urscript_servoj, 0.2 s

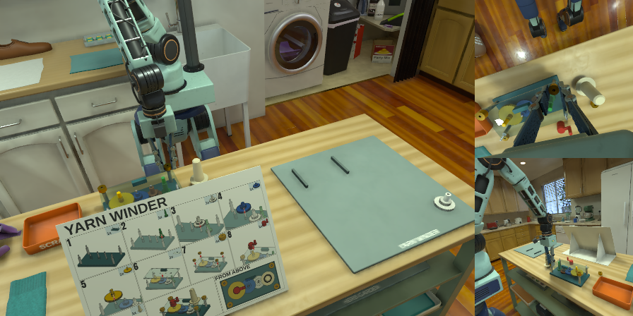R joints 52 27 44 125 -31 39 -164, 402 -94 89, 0 0 -100, 3 100 0, 23. Torso joints 380. Base. Camera 1272 -154 740, -75 25 -61, 36 93 -6
servoj([0.9153, 0.4780, 0.7766, 2.1858, -0.5469, 0.6754, -2.8682])
rq_move(212)
set_torso([0.380])
set_base([0.000, 0.000, 0.0000])

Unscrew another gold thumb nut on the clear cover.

rq_move(186)
set_base([0.000, 0.000, 0.0001])
